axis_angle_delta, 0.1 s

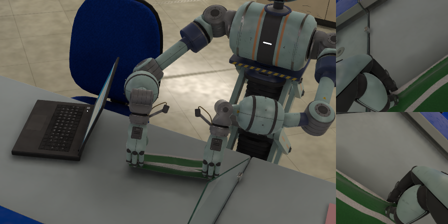R 675 -233 50, -16 -5 -99, 94 28 -17, 0, tips 16 44 122, 21 56 125, 4 53 123, -12 51 122. L 611 -15 49, -16 -6 -99, -96 -23 17, 0, tips 16 -44 122, 21 -57 126, 4 -55 125, -12 -51 122. Camera 1994 401 1226, -77 -32 -55, -42 90 6

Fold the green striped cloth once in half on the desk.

right position: 2.3 0.5 -2.1; rotation: -0.32 0.90 0.30 4.4; thumb: 0.1 1.2 -0.5; index: -0.1 -1.0 -0.4; middle: 0.0 -0.1 0.0; ring: 0.0 0.1 0.0
left position: 1.8 0.4 -2.1; rotation: -0.01 0.97 0.26 4.8; thumb: 0.1 -1.4 -0.6; index: -0.1 1.2 -0.4; middle: 0.0 0.4 -0.2; ring: 0.0 0.0 0.0
